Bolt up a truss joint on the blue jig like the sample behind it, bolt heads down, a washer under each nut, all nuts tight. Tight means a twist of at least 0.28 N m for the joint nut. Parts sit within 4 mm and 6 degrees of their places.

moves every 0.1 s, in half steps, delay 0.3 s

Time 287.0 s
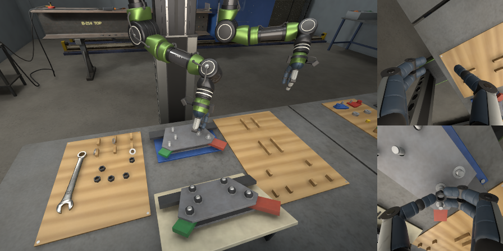C539 R516619388500600500539500592012t500485628i512514630m488514630e455544456 L624593448500600501469501405055t500537646i512465646m488464646e549545496

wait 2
R499502502
R500504503
R502504501
R502504501
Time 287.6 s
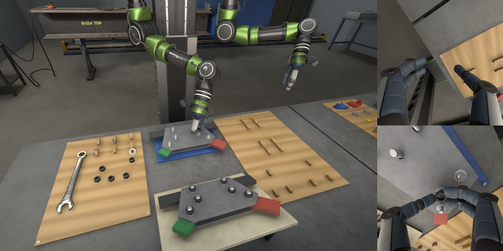C539 R515620389500600500539500592012t500485628i512514630m488514630e455544456 L624592448500600501469501405055t500537646i512465646m488464646e549545496

R503504500
R503504500
R500506500
R499506502
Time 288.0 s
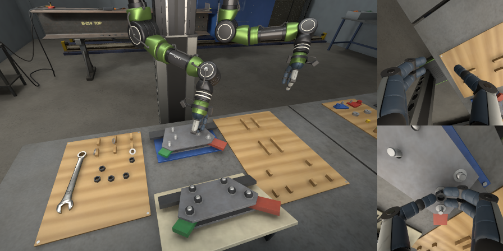C539 R515621389500600500539500592012t500485628i512514630m488514630e455544456 L624592448500600501469501405055t500537646i512465646m488464646e549545496

R497506500
R496506502
Rt500503499i500498500m500499500
hold
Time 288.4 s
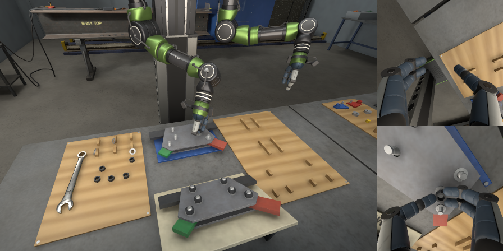C539 R516622388500600500539500592012t500485628i512514630m488514630e456544455 L624592448500600501469501405055t500537646i512465646m488464646e549545496

hold
Rt500501500i500499500
Rt500499500i500500499m500499500
Rt500498500i500502500m500501500
Rt500497500i500503500m500503500
Rt500496500i500505500m500505500
Rt500494500i500506500m500508500
Rm500506500
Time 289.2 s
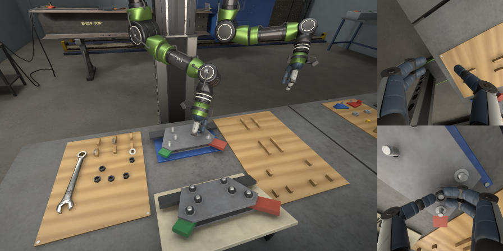C539 R516623389500600500539500592013t500484629i512515630m488514630e456544455 L624593448500600501469501405055t500537646i512465646m488464646e549545496

hold
Rt500499500i500502500
Rt500499500
R492482497500502500500t500499500
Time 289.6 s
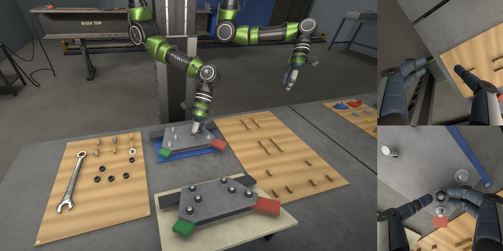C539 R516623389500600500539500592026t500478629i512521630m488521630e456544455 L624592448500600501469501405055t500537646i512465646m488464646e549545496

R483452493500506500500t500499500
R457440484500510500500t500500501
R425452471500518500500
R397474458500524500500
R379490450500528500500
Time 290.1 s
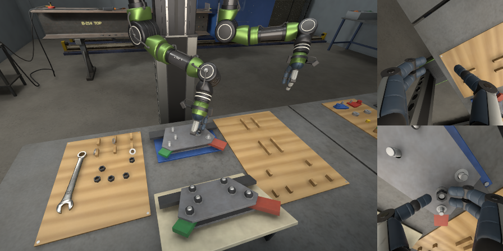C539 R514619388500600500540500592029t500476629i512523630m488522630e454544456 L624593448500600501469501405055t500537646i512465646m488464646e549545496

R372496442500530500500
R370500441500530500500
R371500439499530502500
R370500441499530502500
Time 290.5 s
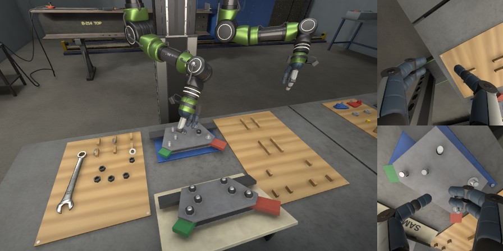C539 R502615382500600500550500587029t500476630i512523630m488522630e450545458 L624592448500600501469501405055t500537646i512465646m488464646e549545496

R370498444499532502500
R370498444499532502500
R374502446499530502500
R379510450499528502500
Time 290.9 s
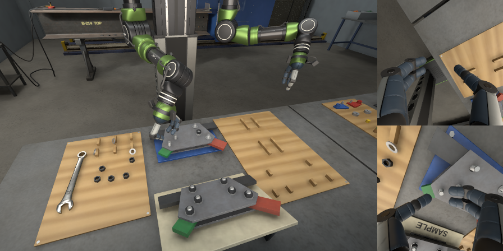C539 R481615372501600500563499577029t500476630i512523630m488523630e447545458 L624592448500600501469501405055t500537646i512465646m488464646e549545496

R397528458499524502500
R428552470499518502500
R458556482
R480542493
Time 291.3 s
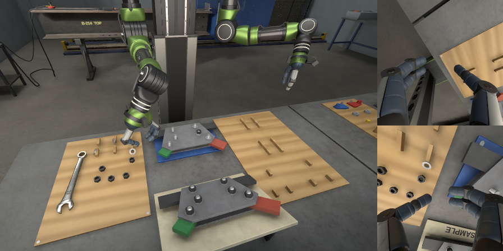C539 R462615363501600500575499566029t500476630i512523630m488523630e447545455 L624592448500600501469501405055t500537646i512465646m488464646e549545496

hold
hold
hold
hold
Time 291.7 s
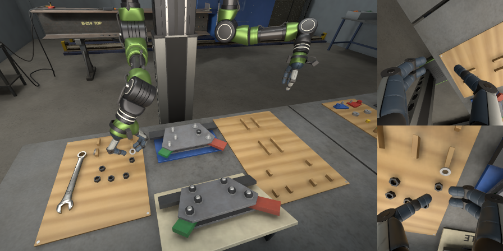C539 R452623359500600500580500560029t500476630i512523630m488523630e447544451 L624592448500600501469501405055t500537646i512465646m488464646e549545496

R498510499498516499500
R498522496498530499500
R499534494500538500500
R499542494500536500500
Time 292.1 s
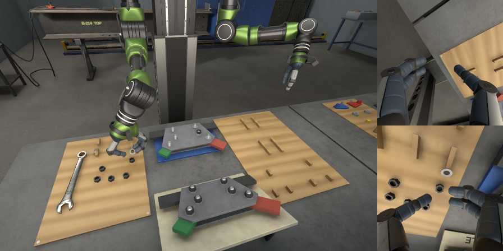C539 R452624359500600500581500558029t500476630i512523630m488523630e447544450 L624592448500600501469501405055t500537646i512465646m488464646e549545496

R500542497499526502500
R500540500
R499528502
R499516502500502500500
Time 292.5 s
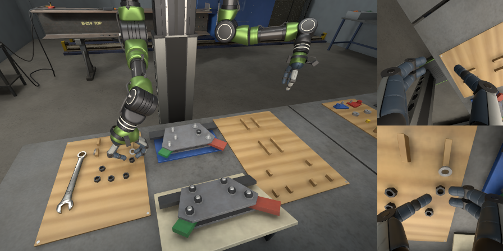C539 R452629358500600499590500543029t500476630i512523630m488523630e448543446 L624592448500600501469501405055t500537646i512465646m488464646e549545496

hold
hold
hold
hold
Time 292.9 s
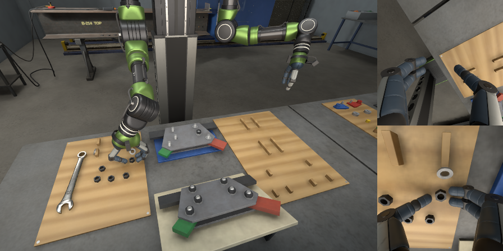C539 R452633358499600499592501539028t500477629i512523630m488523630e449542442 L624592448500600501469501405055t500537646i512465646m488464646e549545496

Rt500504500i500495500m500495500
hold
hold
Rt500504501i500495500m500495500
Rm500495500
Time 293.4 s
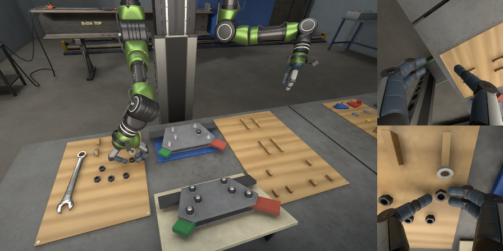C539 R452634358499600499592501539022t500480629i512519630m488519630e449542442 L624592448500600501469501405055t500537646i512465646m488464646e549545496

Rt500504501i500495500m500495500
R499502504t500502501i500498500m500495500
Rt500499500i500501500m500495500
Rm500495500
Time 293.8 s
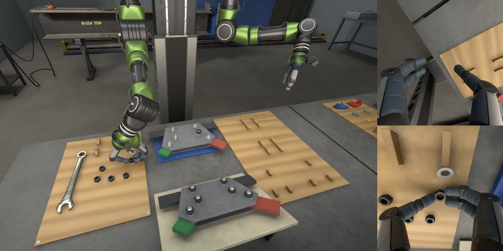C539 R452634358499600499592501539015t500483629i512516630m488515630e449542442 L624592448500600501469501405055t500537646i512465646m488464646e549545496

Rt500500501i500499499m500501500
R499498504t500503500i500497499m500500499
R498492503t500504499i500496499m500500499
R499486504m500498499
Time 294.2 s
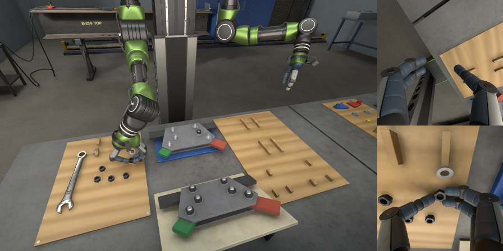C539 R452634358500600499592501539013t500483629i512516631m488510631e449542442 L624592448500600501469501405055t500537646i512465646m488464646e549545496

R499478502
R499462502
R499438502
R510422510
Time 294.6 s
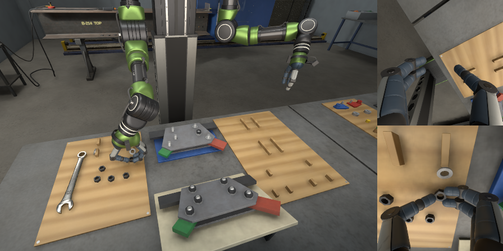C539 R452632358500600499592501539011t500484629i512515631m488510630e449543442 L624592448500600501469501405055t500537646i512465646m488464646e549545496

R530418527
R557432544
R582456561
R601476572500502500500
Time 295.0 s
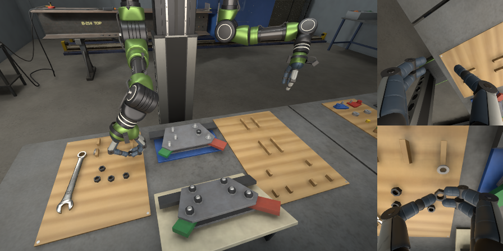C539 R453623359500600499592501539011t500484629i512515631m488510630e448543446 L624592448500600501469501405055t500537646i512465646m488464646e549545496

R612490578
R616496578
R618502580501502498500
R618502580
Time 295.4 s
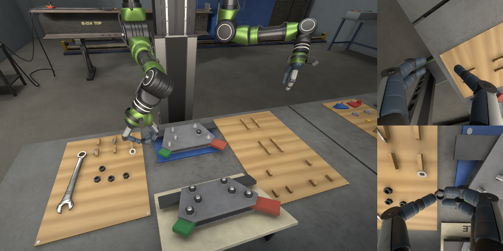C539 R466616368499600499592501539011t500484629i512515631m488510630e448545453 L624592448500600501469501405055t500537646i512465646m488464646e549545496

R616502578
R616500578
R616500578501502498500
R615502580
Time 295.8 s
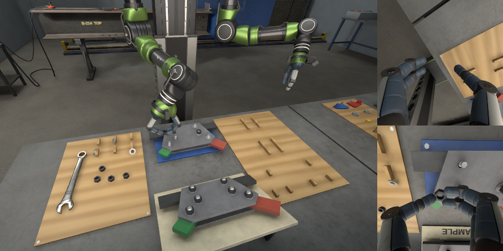C539 R487616382499600498592501538011t500484629i512515631m488510630e450545456 L624592448500600501469501405055t500537646i512465646m488464646e549545496

R614502582503502500500
R594502568
R562500544
hold
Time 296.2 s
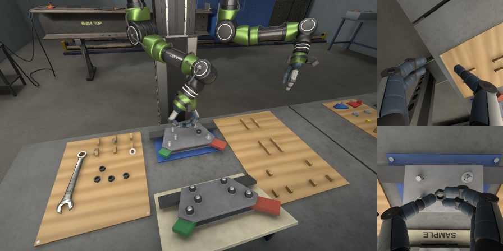C539 R503616392499600498593501537011t500484629i512515631m488510630e454544455 L624592448500600501469501405055t500537646i512465646m488464646e549545496

R509500509
hold
hold
hold
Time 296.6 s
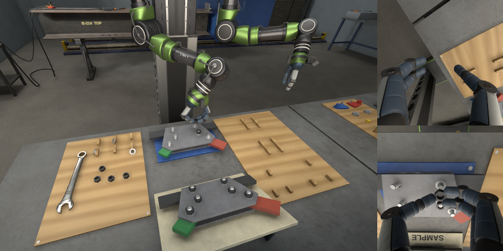C539 R513616399499600499593501537011t500484629i512515631m488510630e459543454 L624593448500600501469501405055t500537646i512465646m488464646e549545496

R498506503
R495512506
R493516507
R491516509
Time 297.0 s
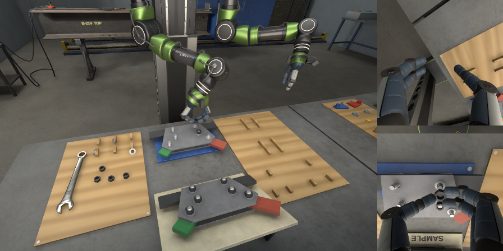C539 R513617399499600499593501537011t500484629i512515631m488510630e459543454 L624592448500600501469501405055t500537646i512465646m488464646e549545496

R493512507
hold
hold
hold
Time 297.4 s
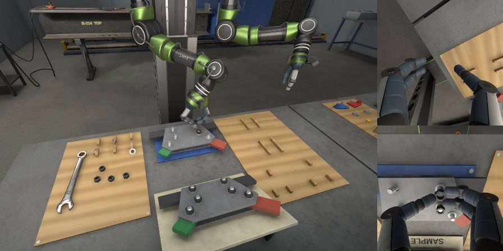C539 R512619400499600500593501537011t500484629i512515631m488510630e459544454 L624593448500600501469501405055t500537646i512465646m488464646e549545496

hold
R499502502
R500504500
R501506498
R500506497
R500506497
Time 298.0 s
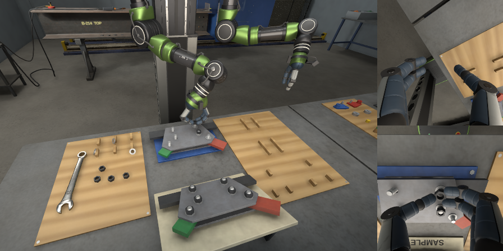C539 R512620401499600500593501537011t500484629i512515631m488510630e459544454 L624592448500600501469501405055t500537646i512465646m488464646e549545496

hold
R498504499
R498504499
R497506500
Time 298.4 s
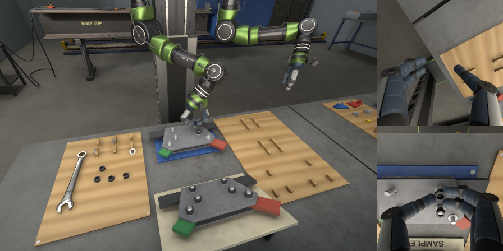C539 R512621400499600500593501537011t500484629i512515631m488510630e460543454 L624592448500600501469501405055t500537646i512465646m488464646e549545496

R496508502
Ri500496498
hold
R496502502
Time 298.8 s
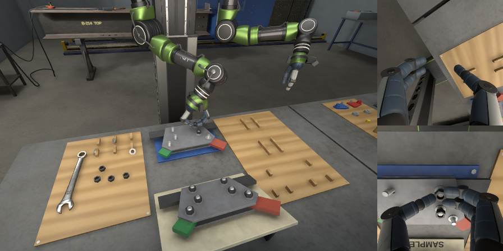C539 R512622400500600500593501537011t500484629i512515631m488510630e460543453 L624592448500600501469501405055t500537646i512465646m488464646e549545496

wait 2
Rt500501500i500498499m500499500
Rt500500501i500499500m500499500
Rt500498500i500501500m500502500
Rt500497500i500503500m500503500
Rt500496499i500504500m500505500
Rt500494500i500507500m500511500
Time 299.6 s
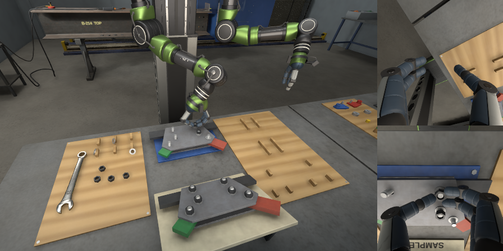C539 R512623400500600499593501537011t500484629i512516631m488510630e460543453 L624593448500600501469501405055t500537646i512465646m488464646e549545496

Ri500505500
hold
Rm500503501
hold
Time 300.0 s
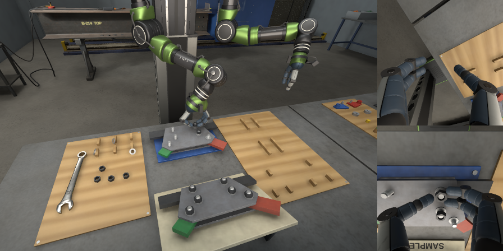C539 R512623400499600500593501537024t500479629i512521631m488518630e460543453 L624592448500600501469501405055t500537646i512465646m488464646e549545496

R490482497498502499500
R478452489500504500500
R451442475500508500500
R419454454500512500500
